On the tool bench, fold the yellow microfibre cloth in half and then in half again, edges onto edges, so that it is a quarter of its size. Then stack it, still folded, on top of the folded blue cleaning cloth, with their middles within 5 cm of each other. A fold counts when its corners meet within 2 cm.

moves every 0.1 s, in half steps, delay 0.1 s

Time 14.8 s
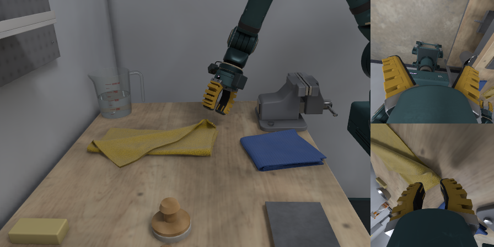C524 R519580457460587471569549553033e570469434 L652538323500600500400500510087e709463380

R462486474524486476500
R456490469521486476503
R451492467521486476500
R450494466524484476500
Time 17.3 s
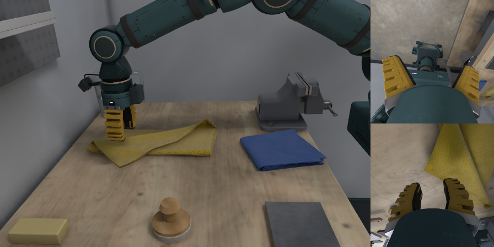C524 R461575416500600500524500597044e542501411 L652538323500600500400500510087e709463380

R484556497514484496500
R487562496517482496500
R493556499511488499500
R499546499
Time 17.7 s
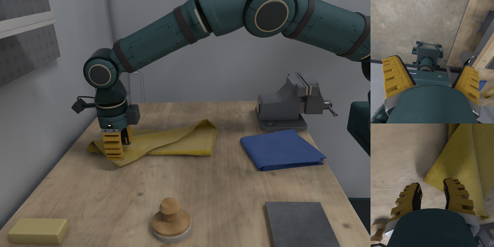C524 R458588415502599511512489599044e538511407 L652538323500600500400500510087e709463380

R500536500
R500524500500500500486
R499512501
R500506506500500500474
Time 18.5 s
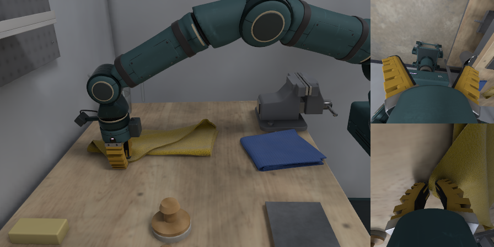C524 R458594417502599512511488599013e536515407 L652538323500600500400500510087e709463380

R502502513501500501493
R501502511
R500500506
R499496501
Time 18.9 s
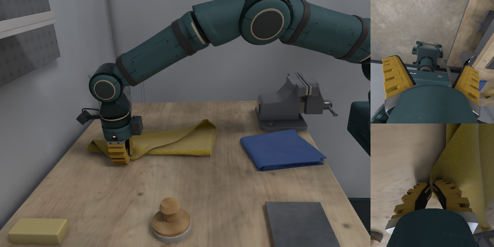C524 R459595420501599512511488599005e536514408 L652538323500600500400500510087e709463380

R500492500
R500490500
R500492500
hold
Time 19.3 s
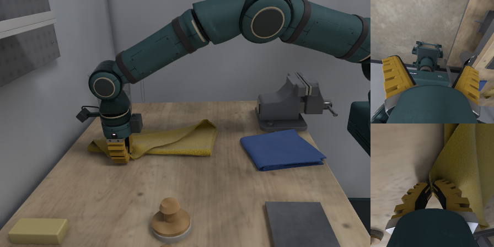C524 R459593420501599512511488599004e536514408 L652538323500600500400500510087e709463380

hold
hold
hold
R500482503494496500500
R498464509489494501500
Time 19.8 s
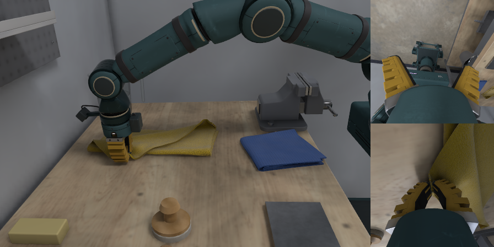C524 R459592420501599512510488599004e536513408 L652538323500600500400500510087e709463380

R495446517483492501500
R493440523483486501500
R490440532489478501500
R490446542496470499500
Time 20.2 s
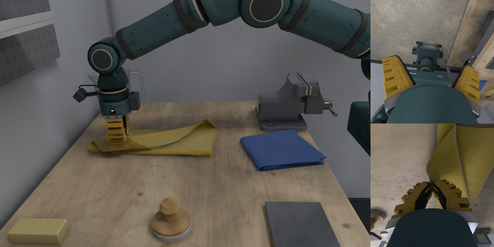C524 R457580424500600501501499600004e538507415 L652538323500600500400500510087e709463380

R489452549500468500500
R486458552500470500500
R488468546500474500500
R491478540500480500500
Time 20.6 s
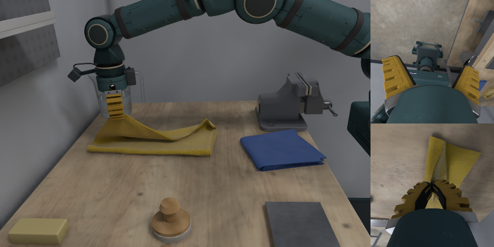C524 R455570435500600500478500598004e537506422 L652538323500600500400500510087e709463380

R494490522500490500500
hold
hold
hold
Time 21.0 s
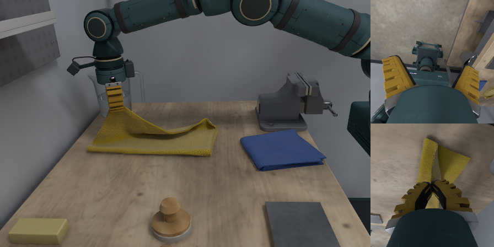C524 R454568438500600500471500596004e536508425 L652538323500600500400500510087e709463380

hold
hold
hold
hold
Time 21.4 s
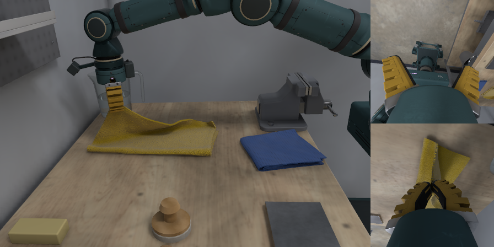C524 R454568438500600500471500596004e536508425 L652538323500600500400500510087e709463380

hold
hold
hold
hold
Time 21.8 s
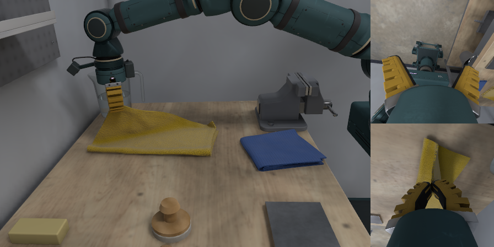C524 R454568438500600500472500596004e536508425 L652538323500600500400500510087e709463380

hold
hold
hold
hold
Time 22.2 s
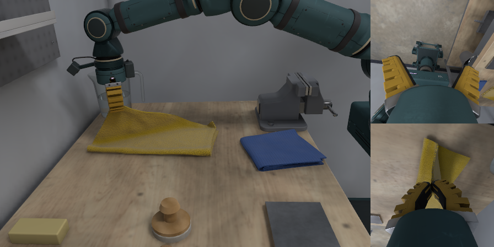C524 R454568438500600500472500596004e536508425 L652538323500600500400500510087e709463380

hold
hold
hold
hold
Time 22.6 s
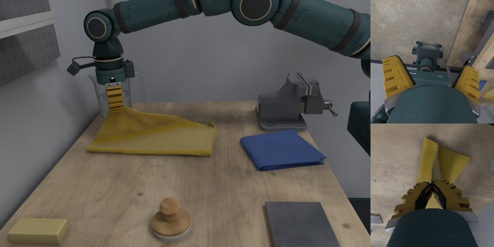C524 R454568438500600500472500596004e536508425 L652538323500600500400500510087e709463380

hold
hold
hold
hold
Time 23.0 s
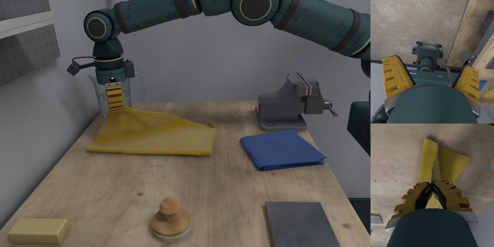C524 R454568438500600500472500596004e536508425 L652538323500600500400500510087e709463380

hold
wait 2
R498506523
R494516548500498500500
R490528566500496500500
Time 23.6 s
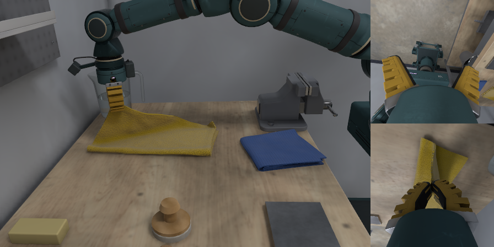C524 R454569442500600500472500596004e536508426 L652538323500600500400500510087e709463380

R486538573500494500500
R480552568500494503500
R475560561500494508500
R475560552501494511500
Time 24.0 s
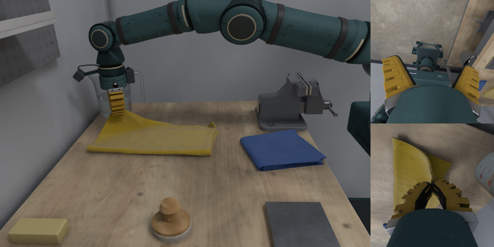C524 R450579457499600500467499595004e532519435 L652538323500600500400500510087e709463380

R478550539502496513500
R483538528502498510500
R488526519502500507513
R494516510
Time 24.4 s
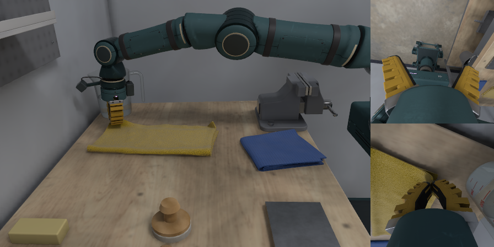C524 R446589465491600501465496594004e531529441 L652538323500600500400500510087e709463380

R497504503
R500500500501500501500
R500500500501500501511
R497498503
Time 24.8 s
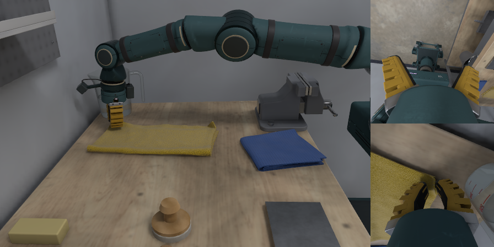C524 R445590466490599502465495594026e530530442 L652538323500600500400500510087e709463380

R495496506
hold
hold
hold
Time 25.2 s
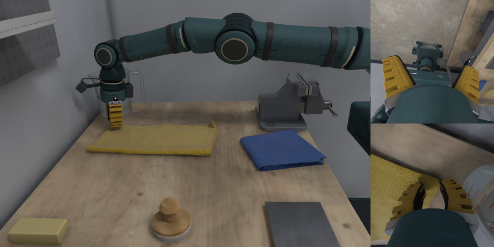C524 R444590466490599502465494594031e530532443 L652538323500600500400500510087e709463380

R500498500
R500494500
R503474497
R505454494500498500500
R511454491500488497500
